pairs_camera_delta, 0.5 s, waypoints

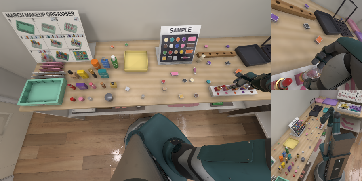R 585 -35 567, 1 36 93, 75 -62 23, 35, tips 15 22 124, 21 71 125, 4 71 125. Base. Head 52 69. Camera 606, 0 -36 -93

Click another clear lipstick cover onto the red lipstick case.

position x=-5 y=-9 z=-23 rotation rx=-0.1 ry=-0.2 rz=-0.7 grip=+2 thumb thumb_x=+0 thumb_y=-1 thumb_z=+0 index index_x=+0 index_y=+1 index_z=+0 middle middle_x=+1 middle_y=+2 middle_z=+0 | base forward=+0 left=+0 turn_left=+0.0
